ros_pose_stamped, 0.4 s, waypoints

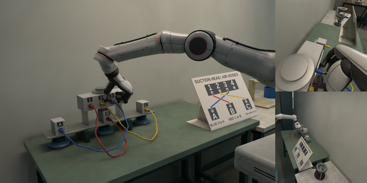R 817 321 173, 40 21 -89, 7 -98 -20, 16, tips 23 40 155, 24 94 156, 9 61 100, -14 58 88, -31 56 80. Base. Camera -296 780 490, 86 -46 -21, -48 -87 -4
pose: {position: {x: 0.8165, y: 0.3211, z: 0.1734}, orientation: {x: -0.973, y: -0.012, z: -0.205, w: 0.106}}
gripper: {position: 0.0160}
thumb: {thumb_x: 0.0233, thumb_y: 0.0402, thumb_z: 0.1546}
index: {index_x: 0.0243, index_y: 0.0944, index_z: 0.1563}
middle: {middle_x: 0.0093, middle_y: 0.0607, middle_z: 0.1005}
ring: {ring_x: -0.0139, ring_y: 0.0579, ring_z: 0.0883}
little: {little_x: -0.0307, little_y: 0.0558, little_z: 0.0796}
base: {forward: 0.0000, left: 0.0000, turn_left: 0.000}

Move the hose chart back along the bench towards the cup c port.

pose: {position: {x: 0.7946, y: 0.3152, z: 0.1930}, orientation: {x: -0.973, y: -0.012, z: -0.204, w: 0.106}}
gripper: {position: 0.0148}
thumb: {thumb_x: 0.0234, thumb_y: 0.0406, thumb_z: 0.1547}
index: {index_x: 0.0246, index_y: 0.0932, index_z: 0.1560}
middle: {middle_x: 0.0085, middle_y: 0.0619, middle_z: 0.1049}
ring: {ring_x: -0.0139, ring_y: 0.0579, ring_z: 0.0913}
little: {little_x: -0.0304, little_y: 0.0561, little_z: 0.0826}
